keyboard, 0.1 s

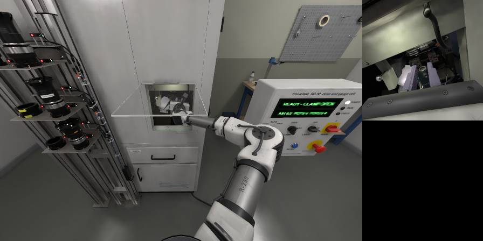R -11 338 729, -1 5 100, 99 15 1, 24. Base. Head 0 34. Camera 624, 0 57 82, 100 0 0

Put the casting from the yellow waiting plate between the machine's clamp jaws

> w8 x24
